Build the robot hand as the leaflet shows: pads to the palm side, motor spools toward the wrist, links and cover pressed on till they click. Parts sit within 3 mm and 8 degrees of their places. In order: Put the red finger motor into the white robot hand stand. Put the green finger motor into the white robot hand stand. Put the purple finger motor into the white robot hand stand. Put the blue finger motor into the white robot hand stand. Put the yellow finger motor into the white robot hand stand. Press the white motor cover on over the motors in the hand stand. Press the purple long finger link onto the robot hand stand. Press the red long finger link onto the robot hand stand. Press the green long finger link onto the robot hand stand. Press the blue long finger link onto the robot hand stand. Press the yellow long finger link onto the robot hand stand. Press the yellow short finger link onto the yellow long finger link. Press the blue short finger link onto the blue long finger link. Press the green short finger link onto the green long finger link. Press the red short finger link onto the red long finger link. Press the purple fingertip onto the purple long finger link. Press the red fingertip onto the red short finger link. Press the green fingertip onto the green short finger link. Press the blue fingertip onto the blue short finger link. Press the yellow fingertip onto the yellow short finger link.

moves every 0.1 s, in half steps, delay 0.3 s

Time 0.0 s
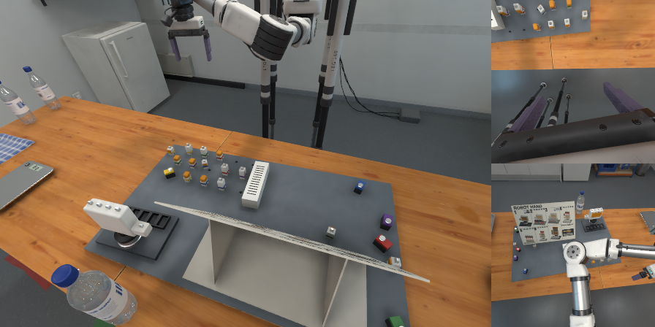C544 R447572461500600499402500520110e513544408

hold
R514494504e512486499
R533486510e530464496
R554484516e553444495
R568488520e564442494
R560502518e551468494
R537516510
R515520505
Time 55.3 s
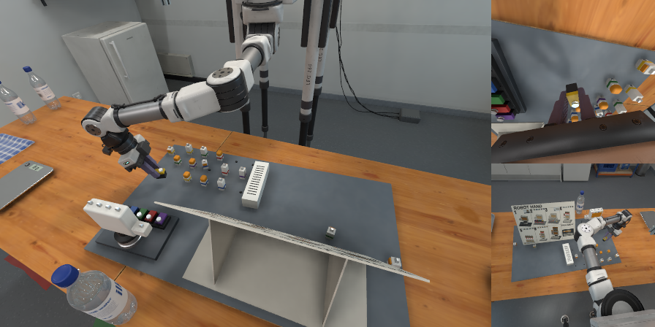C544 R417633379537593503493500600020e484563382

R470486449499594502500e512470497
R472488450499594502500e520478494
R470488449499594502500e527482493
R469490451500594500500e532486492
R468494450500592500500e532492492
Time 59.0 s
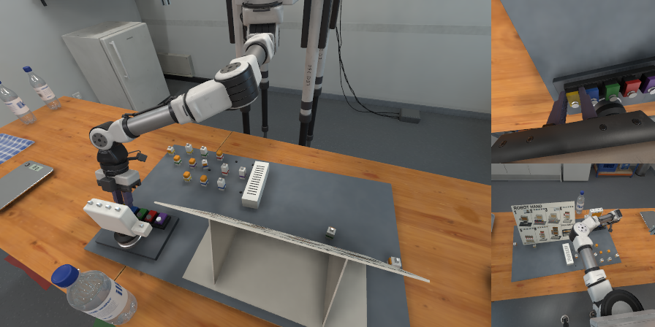C544 R399638346491593466596499473023e490561380

R511444500500494500540
R548424502500470500540
R584428503500442500540e551448494
R605446501501420498540e550456496
R601468504503410499540e534472498
R596484506503404499528e525486498
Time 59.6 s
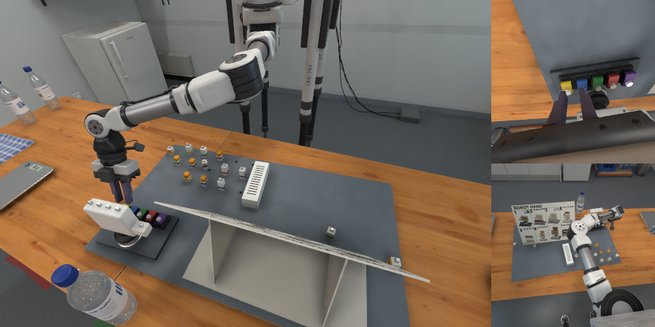C544 R405627347495593465599500485023e494556380

R593490507501402498500e527490499
R595494508501402498500e529498498
R594496510503402499500e538506498
R593498509503402499500e545508498
R592500511501402498500e547508499
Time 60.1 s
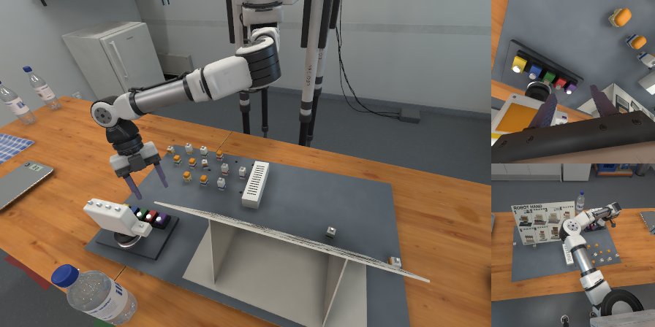C544 R429620348521594471580501560065e504549379

R589502512501402498500e556510501
R587504511501402498500e562510504
R585506510503402499500e567512506
R585508510501404498500e576516510
R583508511500404500500e579514514
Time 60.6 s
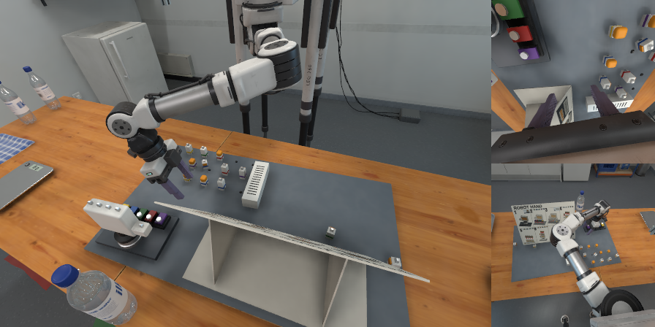C544 R452620350534594497508501600065e516550378

R581510510500404500500e584514518
R584512509502404501500e591514526
R586516508503406499500e596512535
R593526507501422498500
R592528504501442498500
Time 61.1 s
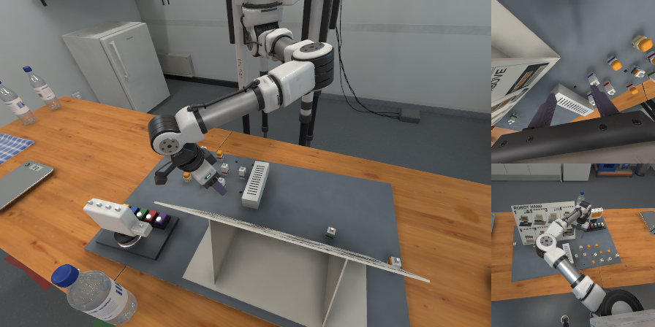C544 R473622353525594523430501572065e535554381

R567530502500468500500
R537530501500486500500
R511520500
hold
R500502500
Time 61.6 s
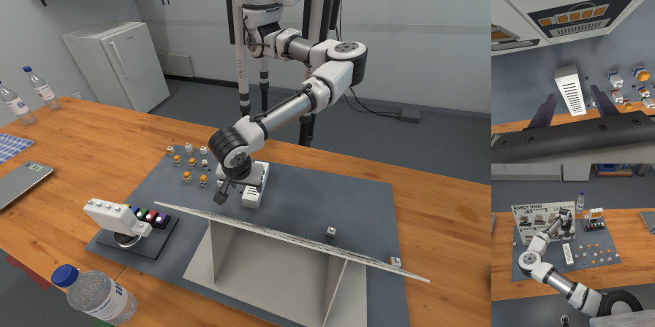C544 R494629354510594533404501527065e557558390

hold
hold
hold
R502510501500502500500
R504522500
R504536500
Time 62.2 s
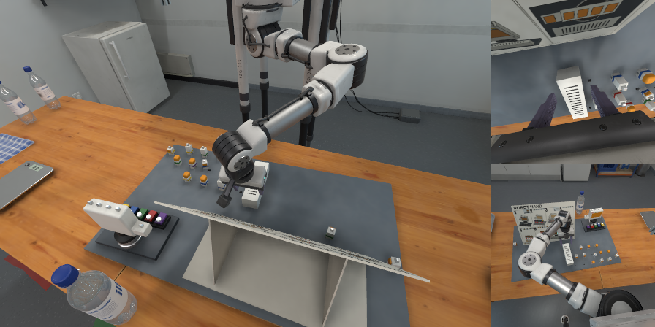C544 R494631354510594533404501527065e558559391

R502540501e496516498
R500538500e494512495
R500528500
R500518500
hold
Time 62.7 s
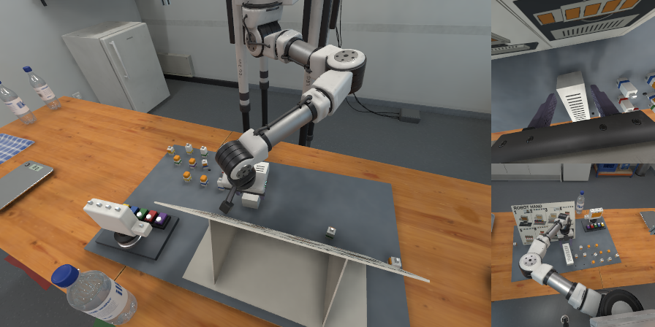C544 R495637355510594533404501528065e558562391

hold
R500500500500500500460
R500500500500500500460
R500500500500500500460
hold
hold
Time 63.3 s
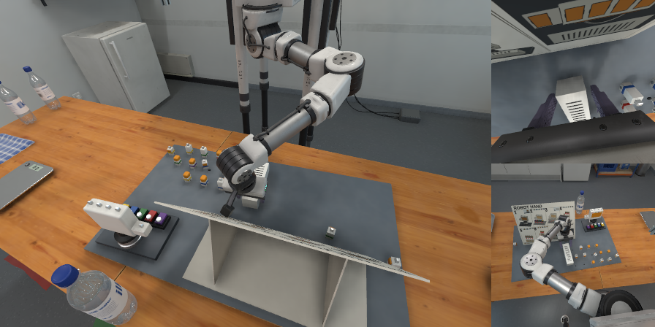C544 R495641355510594533404501528065e557564390

R500500500500500500460
R500500500500500500490
R500500500500500500490
R500500500500500500490
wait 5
R500472500
R496438500500496500500
R486400498500476500500e506448505
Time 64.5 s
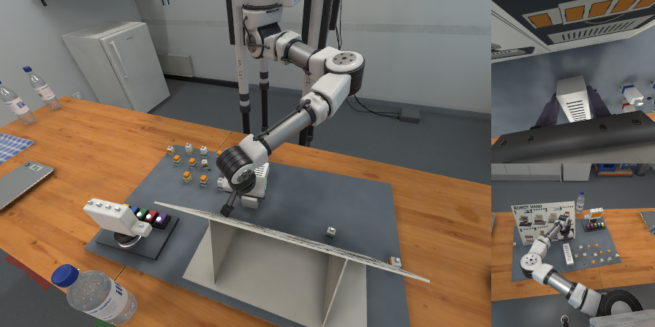C544 R495641355510594533404501528048e557564390

R471378496502456501500
R444374488502434501500
R414390481502420501500e474450490
R385424472502412501500
R366456466500410500500
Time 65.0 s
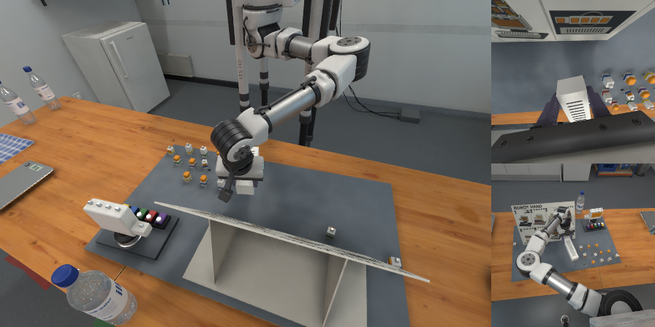C544 R491620354503594534400501507048e558555391

R357492462500410500500
R356516459500410500500e426500469
R361542459500410500500e426502473
R367554460499414502500
R383564462497434501500
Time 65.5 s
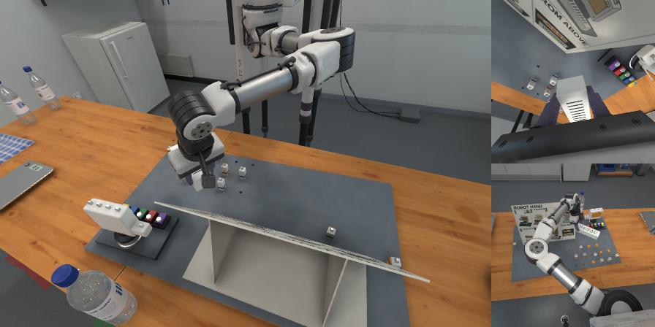C544 R460607346479594526423501436048e546548386

R404566470497456501500
R438558481497478501500
R470544489
R492524494
R496510498500500500500
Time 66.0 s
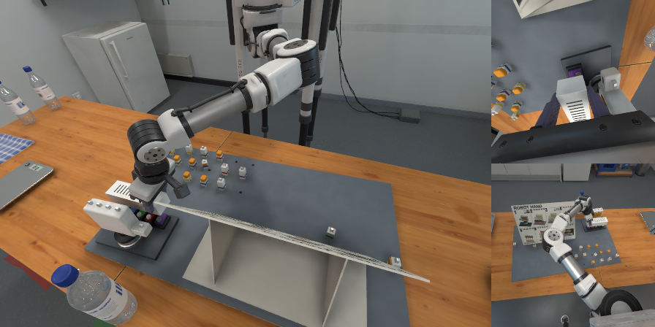C544 R431620337469594510471500404048e526551380

hold
hold
R502502501
hold
hold
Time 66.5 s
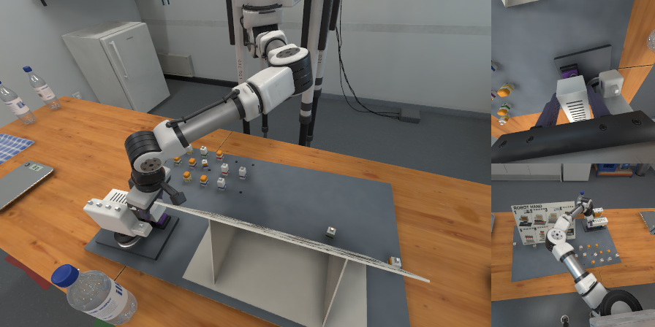C544 R428625336468594509472500404048e523555379

hold
R504500500501498503500
R507504499e510494502
R509510500498498505500e517502501
R506518501493500506500e521506503
R507528503489500510500e534512507
R506534505485500513500
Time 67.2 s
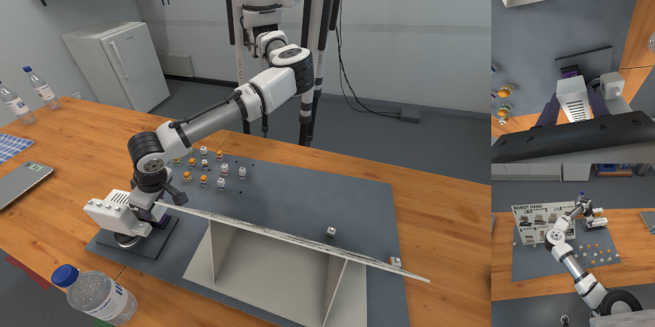C544 R429625337467594509473500404048e524555379

R505530502489500510500
R500524500
R494516499
R490508498503500499500
R491504496513500495500
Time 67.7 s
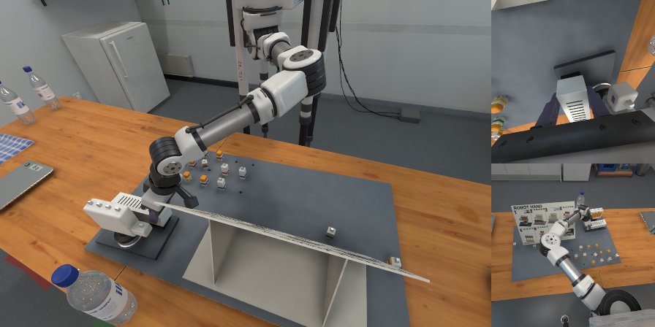C544 R431632337460592501473489404048e531557380

R495506496519500491500
R495508498513500491500
R496510500504500491500
R497514501
R500518500
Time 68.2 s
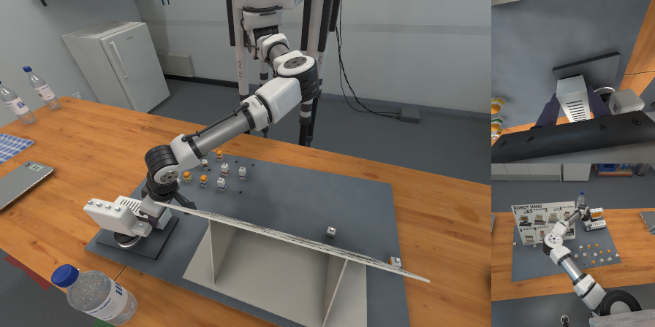C544 R430635337463593507473497404048e526561379

R502514501
hold
hold
R500504500
R500498500e500490500
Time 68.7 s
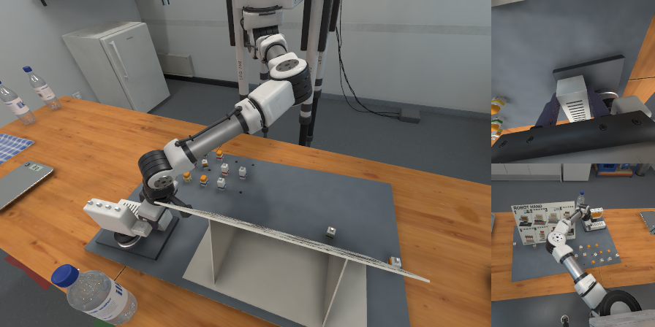C544 R429637336467594509473500404049e523561379

R500496500e500490500
hold
hold
hold
hold
R501496498500500500514
